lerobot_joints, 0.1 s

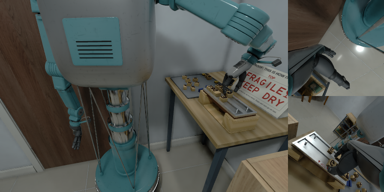R joints -61 40 53 90 89 -103 -148, -9 -548 915, 0 0 -100, -28 96 -1, 25, tips 15 19 124, 15 75 126, 6 43 74. L joints -10 5 -9 24 -6 -32 28, -74 279 542, -82 -3 -57, -54 -29 79, 96, tips 15 12 123, 21 -106 124, 4 -106 125. Torso joints 417. Base. Camera -648 -204 1268, 85 8 -52, 8 -100 -3
{"right_j1.pos": -60.7, "right_j2.pos": 40.0, "right_j3.pos": 53.3, "right_j4.pos": 89.6, "right_j5.pos": 88.9, "right_j6.pos": -103.0, "right_j7.pos": -148.1, "right_grip.pos": 26, "right_thumb_x.pos": 15.3, "right_thumb_y.pos": 18.8, "right_thumb_z.pos": 124.3, "right_index_x.pos": 15.2, "right_index_y.pos": 74.9, "right_index_z.pos": 125.8, "right_middle_x.pos": 6.1, "right_middle_y.pos": 43.5, "right_middle_z.pos": 74.1, "left_j1.pos": -9.7, "left_j2.pos": 4.6, "left_j3.pos": -8.8, "left_j4.pos": 24.3, "left_j5.pos": -6.1, "left_j6.pos": -31.6, "left_j7.pos": 28.1, "left_grip.pos": 100, "left_thumb_x.pos": 15.2, "left_thumb_y.pos": 12.0, "left_thumb_z.pos": 123.1, "left_index_x.pos": 21.2, "left_index_y.pos": -105.7, "left_index_z.pos": 124.2, "left_middle_x.pos": 4.1, "left_middle_y.pos": -106.2, "left_middle_z.pos": 125.3, "t1.pos": 417.5, "forward.pos": 0.0, "left.pos": 0.0, "turn_left.pos": 0.0}

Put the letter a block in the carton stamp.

{"right_j1.pos": -62.2, "right_j2.pos": 39.7, "right_j3.pos": 56.3, "right_j4.pos": 91.6, "right_j5.pos": 90.4, "right_j6.pos": -104.8, "right_j7.pos": -146.0, "right_grip.pos": 26, "right_thumb_x.pos": 15.7, "right_thumb_y.pos": 19.5, "right_thumb_z.pos": 124.4, "right_index_x.pos": 15.7, "right_index_y.pos": 73.9, "right_index_z.pos": 125.8, "right_middle_x.pos": 5.9, "right_middle_y.pos": 43.6, "right_middle_z.pos": 73.4, "left_j1.pos": -9.7, "left_j2.pos": 4.6, "left_j3.pos": -8.8, "left_j4.pos": 24.3, "left_j5.pos": -6.1, "left_j6.pos": -31.6, "left_j7.pos": 28.1, "left_grip.pos": 100, "left_thumb_x.pos": 15.2, "left_thumb_y.pos": 12.0, "left_thumb_z.pos": 123.1, "left_index_x.pos": 21.2, "left_index_y.pos": -105.6, "left_index_z.pos": 124.2, "left_middle_x.pos": 4.1, "left_middle_y.pos": -106.2, "left_middle_z.pos": 125.3, "t1.pos": 417.5, "forward.pos": 0.0, "left.pos": 0.0, "turn_left.pos": 0.0}
